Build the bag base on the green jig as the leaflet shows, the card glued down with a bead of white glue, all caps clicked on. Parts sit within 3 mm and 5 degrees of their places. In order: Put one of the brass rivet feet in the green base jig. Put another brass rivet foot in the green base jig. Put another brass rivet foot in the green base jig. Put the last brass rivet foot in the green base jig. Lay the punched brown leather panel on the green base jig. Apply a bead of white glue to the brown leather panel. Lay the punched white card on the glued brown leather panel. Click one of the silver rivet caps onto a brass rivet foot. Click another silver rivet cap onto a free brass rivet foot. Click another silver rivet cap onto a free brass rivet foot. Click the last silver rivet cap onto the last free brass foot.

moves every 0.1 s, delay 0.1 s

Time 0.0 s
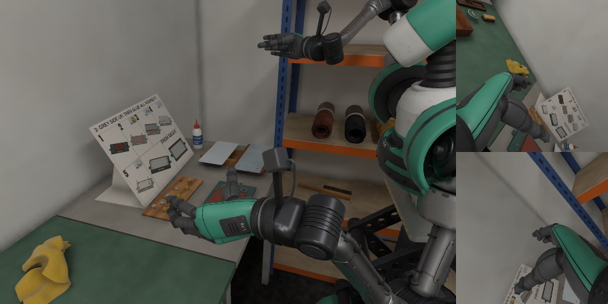C525 R530525497404509526525495597096t515488623i521606624m504606625r487607622l472604602e630496508 L489572364469508595589467531096t515512623i521394624m504394625r487393622l472396602e581625340

hold
R501497500 L501497500
R502490500e503490497 L501490500e503490496
R502482499500500501500e503481497 L501482500500500501500e506481494
R502475499e502477498 L502475499e505474493
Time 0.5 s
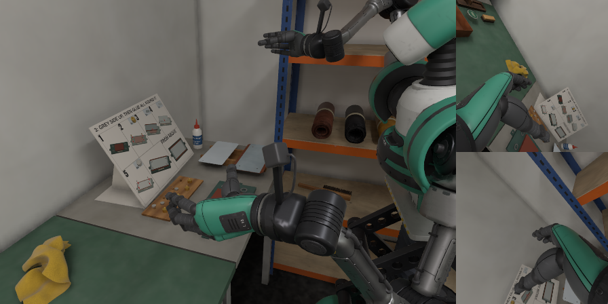C525 R530521497404508526526495597096t515488623i521606624m504606625r487607622l472604602e631492507 L489568364469507595589468531096t515512623i521394624m504394625r487393622l472396602e582621339

R502473500e502479501 L502473499e502474493
R501476500e501479501 L500475500e502475495
R499479500e500479500 L499479501e503476496
R498481500e499479500 L499481500e504477497
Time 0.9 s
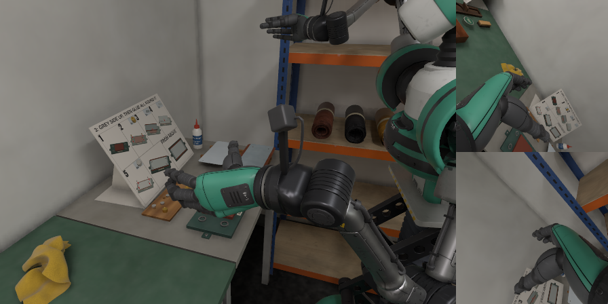C525 R531510497404508526526495597096t515488623i521606624m504606625r487607622l472604602e632483507 L489557364469507595589468531096t515512623i521394624m504394625r487393622l472396602e583610336

R499479500e500479500 L500480500e503477498
R500481500e499479500 L500481500e504477498
R500481500e499479500 L500481500e504477498
R499481500e499479500 L499481500e503477497
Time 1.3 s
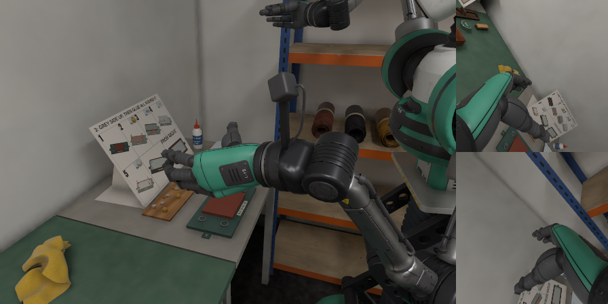C525 R531502497404508526526495597096t515488623i521606624m504606625r487607622l472604602e631474507 L489549364469507595589468531096t515512623i521394624m504394625r487393622l472396602e584600335

R499483500500500499500e498480500 L499483500e505478497
R499490501e496482500 L499490500500500499500e507482499
R499497501 Le505490499
hold
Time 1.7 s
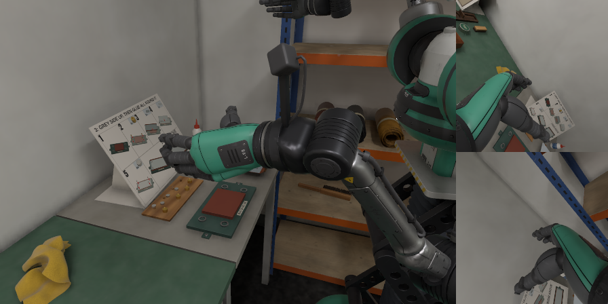C525 R530497497404509526526495597096t515488623i521606624m504606625r487607622l472604602e630468507 L489544364470508595589467531096t515512623i521394624m504394625r487393622l472396602e586594334

hold
hold
hold
B501502502
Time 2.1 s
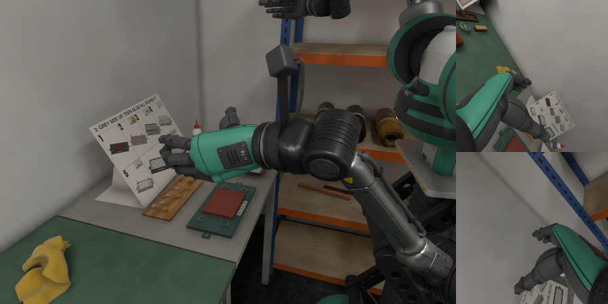C525 R530497497404509526526495597096t515488623i521606624m504606625r487607622l472604602e630467507 L489545364470508595589467531096t515512623i521394624m504394625r487393622l472396602e586593334

B507509509
B517520519
B525531530
B530538536
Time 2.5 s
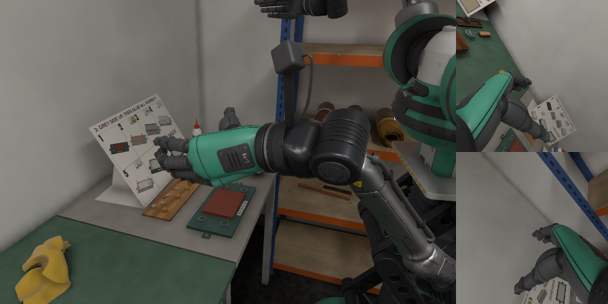C525 R523497490403508522522495598096t515488623i521606624m504606625r487607622l472604602e623467504 L487543356466508594588468535096t515512623i521394624m504394625r487393622l472396602e584593330

B531539538
B528535534
B521526526
B511514514
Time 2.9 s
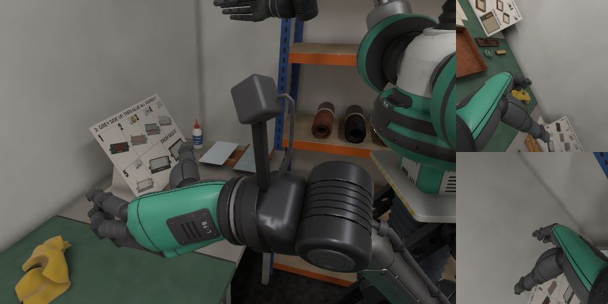C525 R496497463401509512512494599096t515488623i521606624m504606625r487607622l472604602e598467490 L474546326456507590584466543096t515512623i521394624m504394625r487393622l472396602e577593313

hold
hold
hold
hold
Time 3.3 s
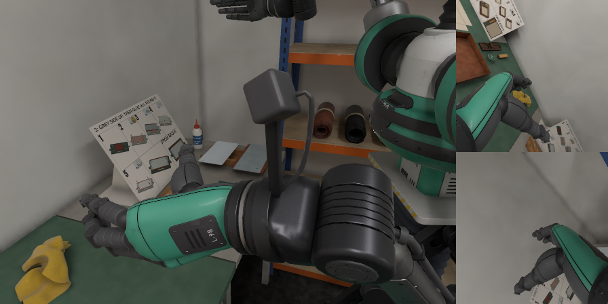C525 R496497462401508510510495599096t515488623i521606624m504606625r487607622l472604602e592467487 L476544324455508589583467545096t515512623i521394624m504394625r487393622l472396602e576593309

hold
hold
hold
hold
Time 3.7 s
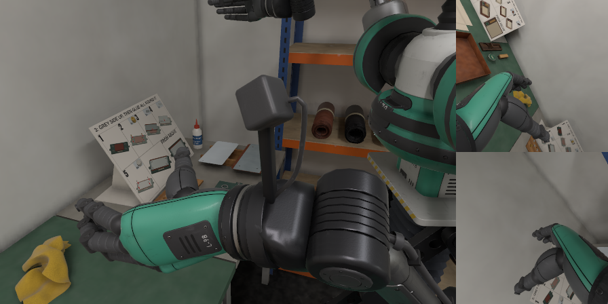C525 R495497461401509510510494599096t515488623i521606624m504606625r487607622l472604602e592467487 L475545323455508589583467545096t515512623i521394624m504394625r487393622l472396602e576593309

hold
R499502501499500499500
R498506503497500498500
R498511506493500496500
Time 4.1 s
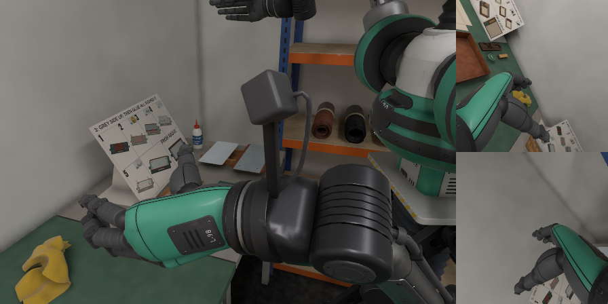C525 R495498462401510510510496599096t515488623i521606624m504606625r487607622l472604602e592467487 L475544324455508589583467545096t515512623i521394624m504394625r487393622l472396602e576593309

R498517510490500494500
R498522513487500492500
R498529513483499490500e503513518
R499534512479499489500e504516521
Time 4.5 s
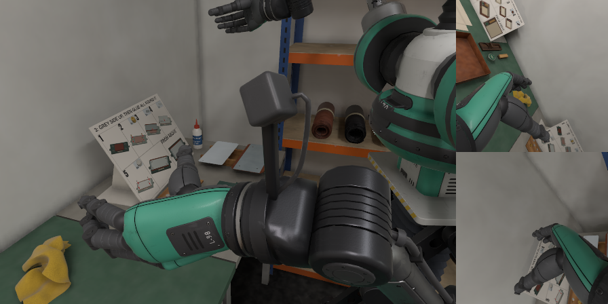C525 R494507466402520508510512599096t515488623i521606624m504606625r487607622l472604602e592471492 L475544324455508589583467545096t515512623i521394624m504394625r487393622l472396602e576593309

R500538509476499488500e504520524
R501542506473498487500e505524526 L500500500
R503544502469497487500e506529528
R506543496465497488500e507533529
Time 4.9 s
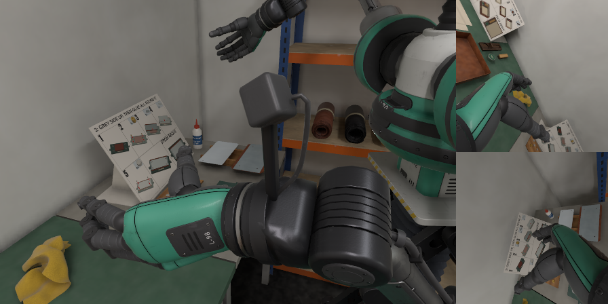C525 R495527468408538491513551585096t515488623i521606624m504606625r487607622l472604602e595483505 L475544324455508589583467545096t515512623i521394624m504394625r487393622l472396602e576593309

R507542489461498488500e507538529
R508538482458498489500e508542527
R508531477455498490500e510547525
R507522474452499492500e512550522
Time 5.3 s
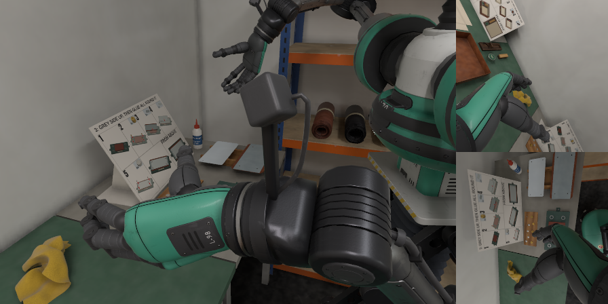C525 R498543459414537464522589540096t515488623i521606624m504606625r487607622l472604602e599500516 L475544324455508589583467545096t515512623i521394624m504394625r487393622l472396602e576593309

R506513473450501493500
R504502475448504495500
R500493481447506496500
R497487489446508497500
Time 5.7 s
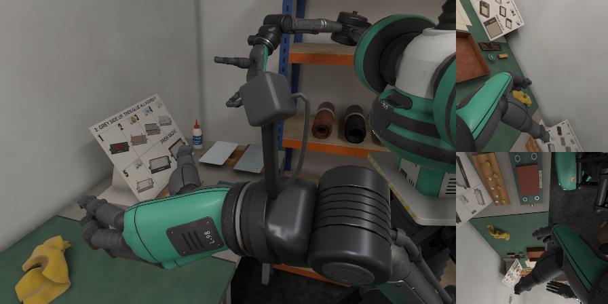C525 R499544448413508451527590466096t515488623i521606624m504606625r487607622l472604602e604523522 L475544324455508589583467545096t515512623i521394624m504394625r487393622l472396602e576593309

R493483498445511497500
R490483509445514496500
R488486521447516495500e516560486
R487492530448517494500e517558481
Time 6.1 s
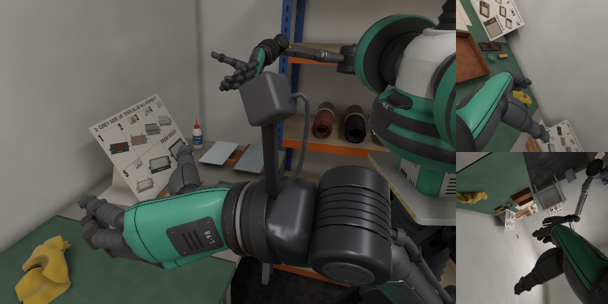C525 R495536452405481476516535408096t515488623i521606624m504606625r487607622l472604602e612549520 L475544324455508589583467545096t515512623i521394624m504394625r487393622l472396602e576593309

R487502537449518492500e517555476
R487513540451519490500e517553472
R489524541454519488500e516549468
R492534537456518486500
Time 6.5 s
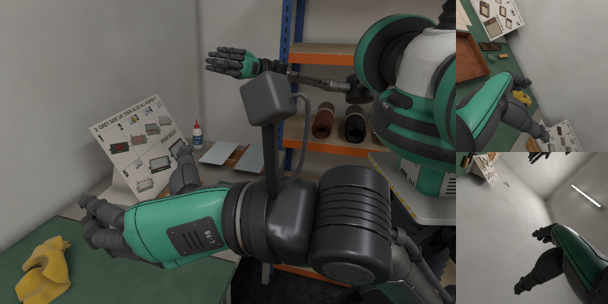C525 R490540470402491515489464407096t515488623i521606624m504606625r487607622l472604602e618571509 L475544324455508589583467545096t515512623i521394624m504394625r487393622l472396602e576593309

R495542532458516485500
R498547524461514484500
R500550516464513484500e511530463
R503551509467511484500e510527461
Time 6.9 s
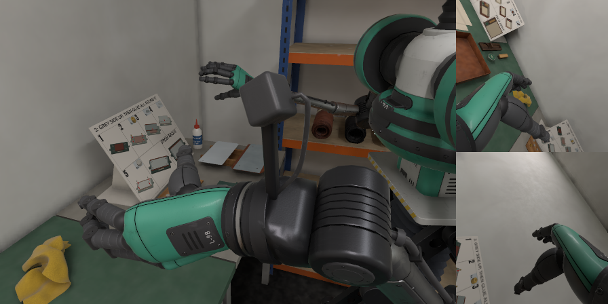C525 R489561482409527531460425448096t515488623i521606624m504606625r487607622l472604602e623585493 L475544324455508589583467545096t515512623i521394624m504394625r487393622l472396602e576593309

R504550501470508485500e509522464
R505545495473506486500e507517468
R506540491476505487500e506514471
R506534488479503488500e505511475
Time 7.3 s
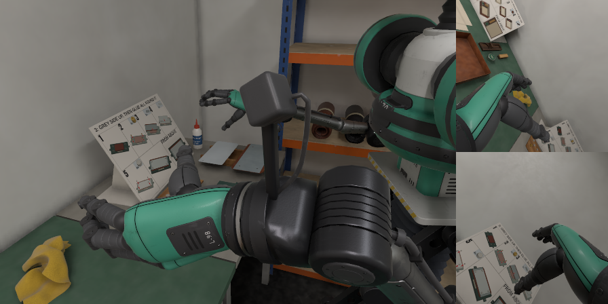C525 R491580481418553523443420482096t515488623i521606624m504606625r487607622l472604602e626592482 L475544324455508589583467545096t515512623i521394624m504394625r487393622l472396602e576593309

R506528487482502490500e504508479
R505522488486501492500e503506483
R504516490490501494500
R503510493493501496500
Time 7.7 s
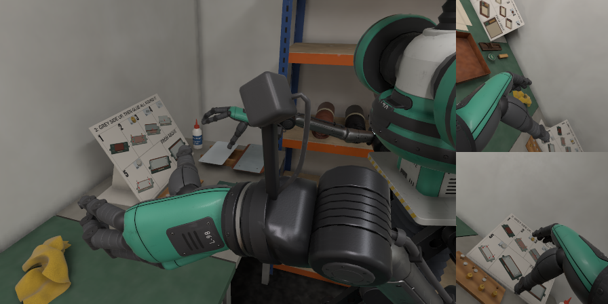C525 R493592474427568509432427504096t515488623i521606624m504606625r487607622l472604602e627596471 L475544324455508589583467545096t515512623i521394624m504394625r487393622l472396602e576593309

R501505497
R500502499499500499500
R500500500
hold
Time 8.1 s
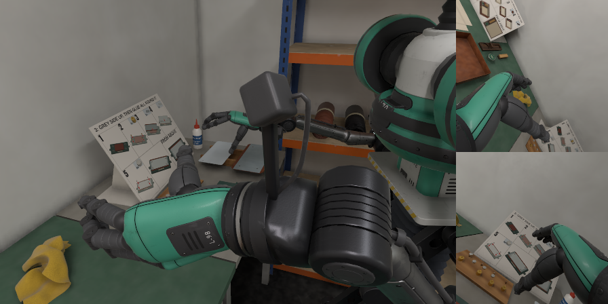C525 R493594473428570507431428507096t515488623i521606624m504606625r487607622l472604602e627596470 L475544324455508589583467545096t515512623i521394624m504394625r487393622l472396602e576593309

hold
B501498499
B504489492
B507475482
B510461472
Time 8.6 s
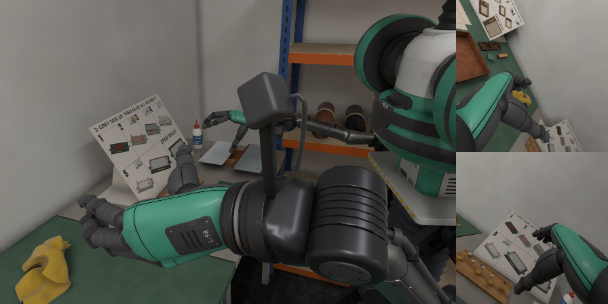C525 R494593475428569508431428507096t515488623i521606624m504606625r487607622l472604602e627596472 L474545325456507589583467544096t515512623i521394624m504394625r487393622l472396602e575593311

B513450465
B514444461
B514444461
B513449464
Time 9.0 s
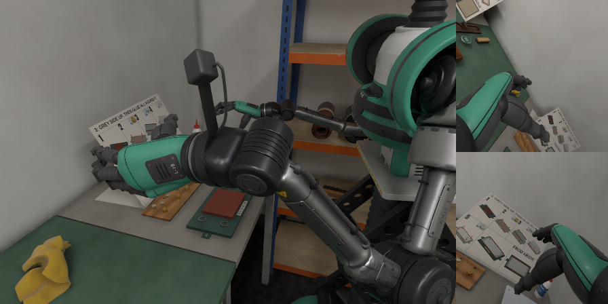C525 R499594508430570514432428514096t515488623i521606624m504606625r487607622l472604602e632596490 L465544361465508593587467536096t515512623i521394624m504394625r487393622l472396602e564593335

B511458470
B508471478
B504486489
hold
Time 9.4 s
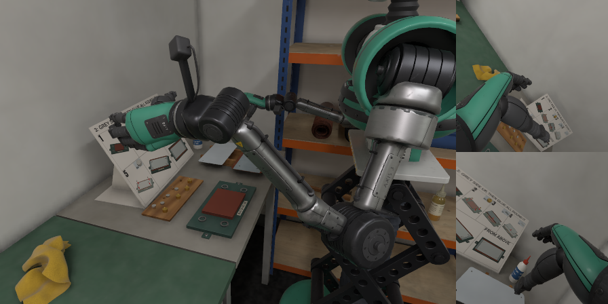C525 R507594536431570520433428520096t515488623i521606624m504606625r487607622l472604602e638596505 L460544393473508596590467528096t515512623i521394624m504394625r487393622l472396602e556593357

hold
hold
hold
R500501504
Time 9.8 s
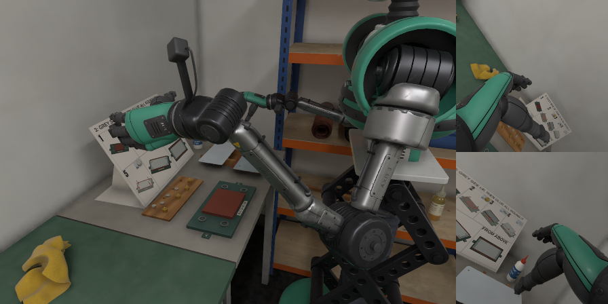C525 R508593535431569521434428520096t515488623i521606624m504606625r487607622l472604602e638596506 L460545392474507596590467527096t515512623i521394624m504394625r487393622l472396602e556593359

hold
hold
hold
hold
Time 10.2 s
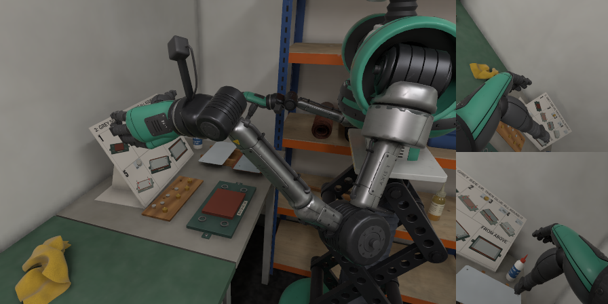C525 R508594536431570521434428520096t515488623i521606624m504606625r487607622l472604602e638596506 L460544393474508596590467527096t515512623i521394624m504394625r487393622l472396602e556593359

Li499500500m500513500r500505501
Li497500500m500539491r500528499l501515506
Li495500500m501556468r501560478l505546502
Li495500500m502546454r502559452l507563478
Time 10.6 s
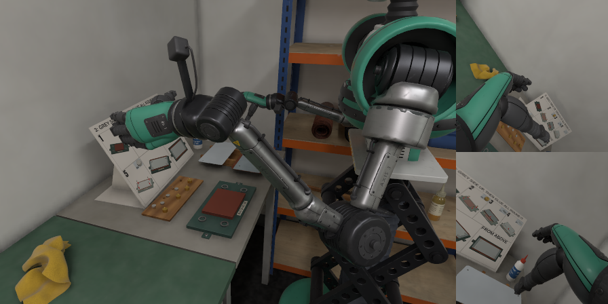C525 R508594536431570521434428520096t515488623i521606624m504606625r487607622l472604602e638596506 L460544393474508596590467527089t515512623i519394624m504421621r487412622l473405606e556593359

Lm502523460r504534447l506547454
Lm501506479l504519457
Lr500500488l500501478
Ll501500496
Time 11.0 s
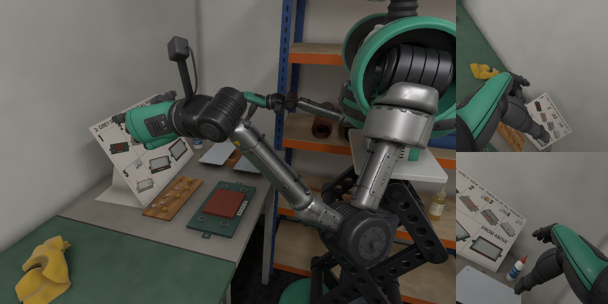C525 R508594536431570521434428520096t515488623i521606624m504606625r487607622l472604602e638596506 L460544393474508596590467527072t515512623i515395624m506456576r490460569l479462567e556593359

Lm500500499l501500498
Ll501500498
Ll500499498
hold
L500504503499500500500t500495502i500510502
L499514508496499499500t500490502i500516502
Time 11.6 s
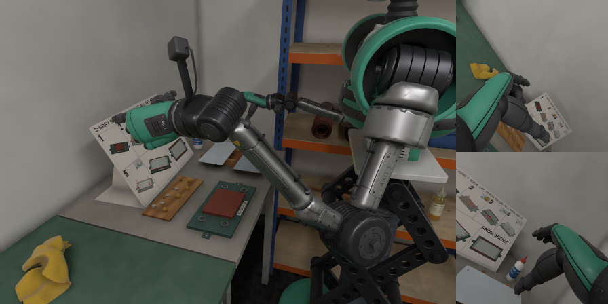C525 R508594536431570521434428520096t515488623i521606624m504606625r487607622l472604602e638596506 L460544393474508596590467527072t515512623i515395624m506456574r490460566l479461560e556593359

L499525514493497499500t500489501i500516501
L498535520490496499500t500488500i500511500
L498541525489496498500t500490500i500511500
L498544526488495498500t500489500i500512500
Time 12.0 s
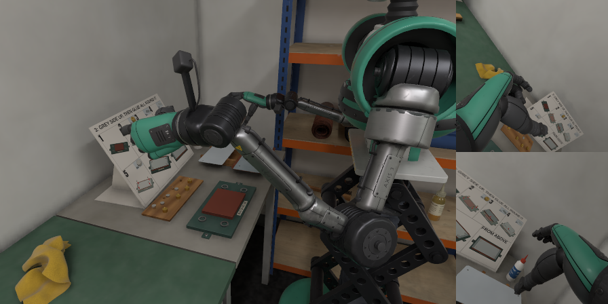C525 R508594536431570521434428520096t515488623i521606624m504606625r487607622l472604602e638596506 L460555398471517594589469533051t515500625i515412625m506456574r490460566l479461560e561595360

L498545526488495498500t500489500i500511500
L498545526488495498500t500490500i500512500
L498545527488495498500t500490500i500507500
L498545527487495498500t500491500i500506500
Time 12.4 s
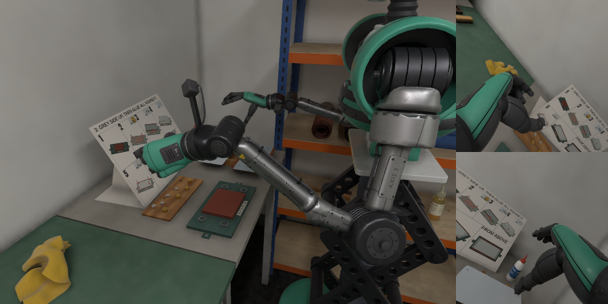C525 R508594536431570521434428520096t515488623i521606624m504606625r487607622l472604602e638596506 L459575409465534587586474544031t515487625i515426626m506456574r490460566l479461560e568599364

L497545527487495498500t500490500i500504500e507504511
L497546527488495498500t500498499i500505499r500500499e504502506
L498546526488495498500t501486496i502518495m500500498r500499498l500500498e501501505
L498545526488495498500t500497500i500501500m500500501r500499500l500500499e497501506
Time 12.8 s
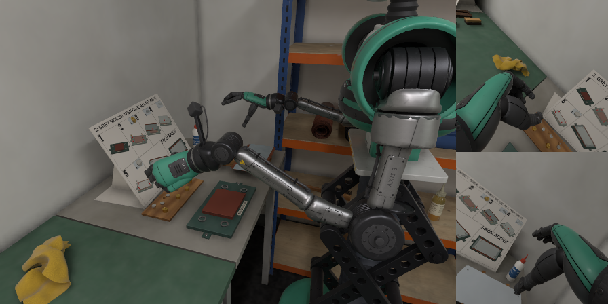C525 R508594536431570521434428520096t515488623i521606624m504606625r487607622l472604602e638596506 L458598422460552576581482556017t515477624i515434625m506456574r490460566l479461560e571600370

L498545527487495498500t500491499i500506499m500500499r500500499e491500506
L497545527487495498500t499505502i498491502m500500501r500500501l500500501e488499508
L497544526488495498500t499502501i499494501e485499511
L497542526489496498500e482498511
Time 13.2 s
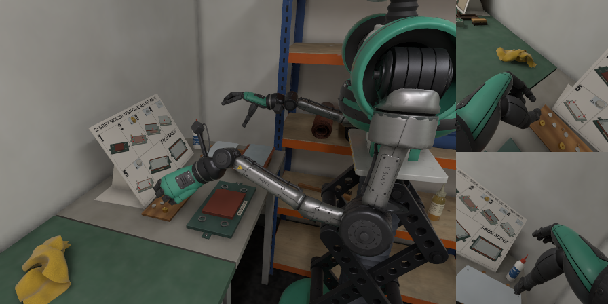C525 R508593536431569521434428520096t515488623i521606624m504606625r487607622l472604602e638596506 L457618433456565562577492564010t515471624i515438625m506456574r490460566l478461559e566600374

L498537522490496498500e482498512
L499527516492497499500e484497509
L500517511495498499500e488497504
L500508504
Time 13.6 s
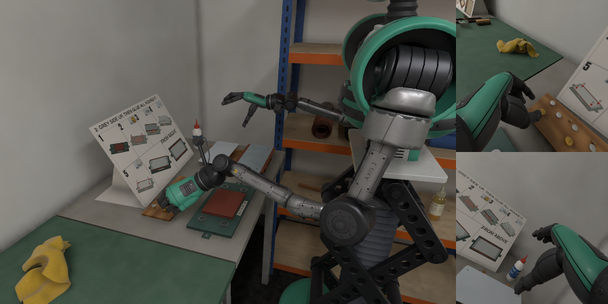C525 R508594536431570521434428520096t515488623i521606624m504606625r487607622l472604602e638596506 L456632441455574550573499568013t515473625i515433625m506456574r490459566l478461560e560599377

hold
L500499500
hold
hold
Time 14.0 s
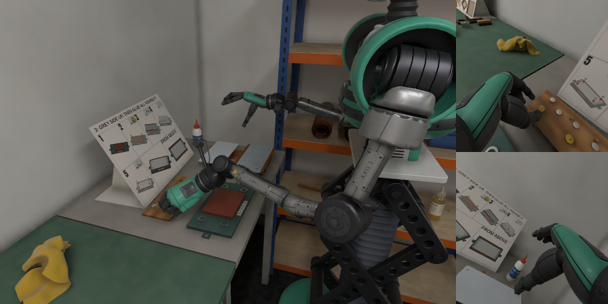C525 R508594536431570521434428520096t515488623i521606624m504606625r487607622l472604602e638596506 L456633442455574549573499568013t515473625i515433625m506456574r490459566l478461560e559599377

hold
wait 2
L498505502
L496511504499501501500
L494514506e491497502
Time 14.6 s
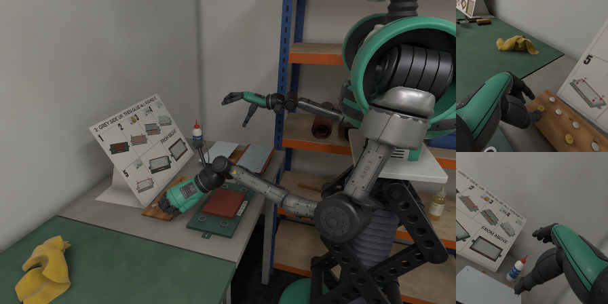C525 R508594536431570521434428520096t515488623i521606624m504606625r487607622l472604602e638596506 L456636443455574549573500568013t515473625i515433625m506456574r490459566l478461560e559599379

L494513506e487495500
L494512505e489496502
L495510505
L497505504
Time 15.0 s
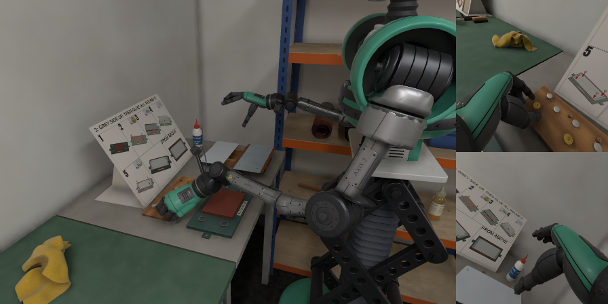C525 R508594536431570521434428520096t515488623i521606624m504606625r487607622l472604602e638596506 L453641445454574549573501568013t515473625i515433625m506456574r490459566l478461560e555597379

L499501502
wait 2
Lt500496500i500503500
Lt500493500i500505500
hold
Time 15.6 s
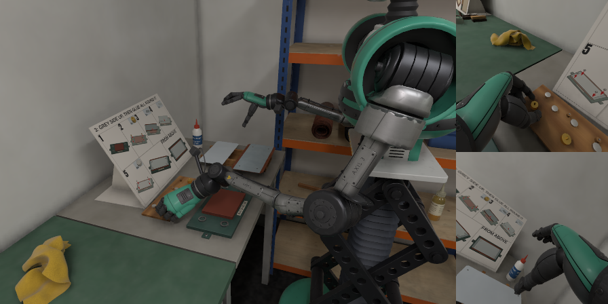C525 R508594536431570521434428520096t515488623i521606624m504606625r487607622l472604602e638596506 L453641446454574549574501568013t515472625i515434625m506456574r490459566l478461560e554597380

Lt500494500i500505500
Lt500495500i501505500
Lt500498499i500502499
Lt501494498i501506498m500500499r500500499l501500499
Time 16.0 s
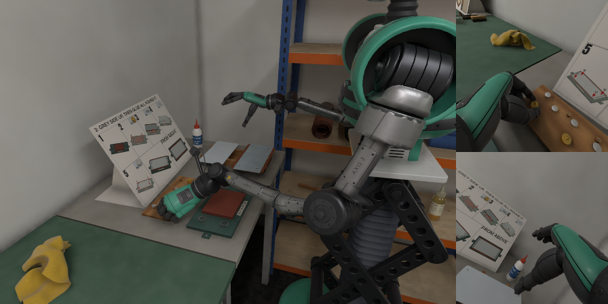C525 R508594536431570521434428520096t515488623i521606624m504606625r487607622l472604602e638596506 L453641446454574549574501568004t515466625i515438626m506456574r490459566l478461560e554597380

Lt501490496i501510496m500500497r500500497l501500497
L500498500t501488496i502511496
L500488500m500500497r500500497l501500497
L503479498m500500497r500500497l501500498
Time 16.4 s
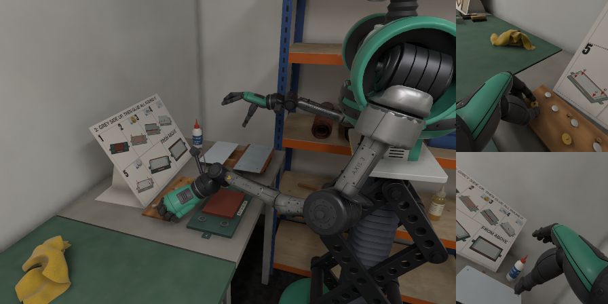C525 R508594536431570521434428520096t515488623i521606624m504606625r487607622l472604602e638596506 L453641446454574549574501568003t515466624i516440625m506456572r490460563l479461557e554597380

L516479491500505500500m500500497l501500498
L531485483500510500500m500500497r500500497l500500498e519501459
L540494477500513500500e525497447
L545500477500515500500m500500497r500499497l500500498e528491445
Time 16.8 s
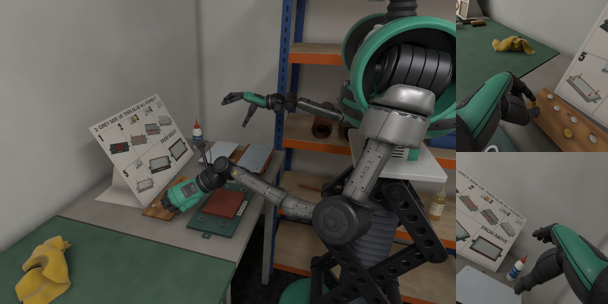C525 R508594536431570521433428520096t515488623i521606624m504606625r487607622l472604602e638596506 L462633441459574553579501561003t515465624i516440625m506456568r490460560l479461554e561597365

L545502478500515500500e527485447
L542502480501514500500e524481451
L532502484501511500500m500500497r500499498l500499499e517482462
L522502489500508500500
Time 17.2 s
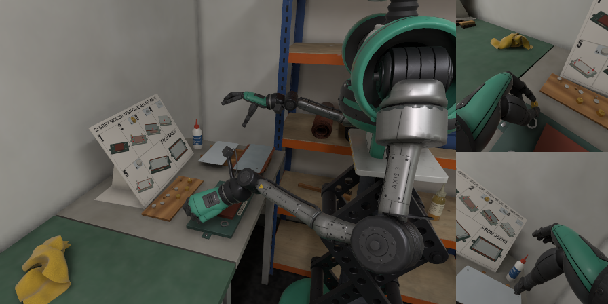C525 R508593536431569521434428520096t515488623i521606624m504606625r487607622l472604602e638596506 L478634432469574559589501546003t515465624i516440625m506456566r490459558l479461553e569592349

L511501494
L504501498500502500500m500499499r499499499l500499499
hold
hold
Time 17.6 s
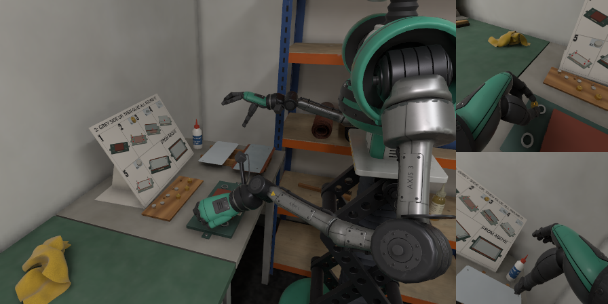C525 R508594536431570521434428520096t515488623i521606624m504606625r487607622l472604602e638596506 L484634429474574562592501539003t515465624i516440625m507455563r490458556l478459551e572588342

L497505506
L495510512
L495511513
L497510509
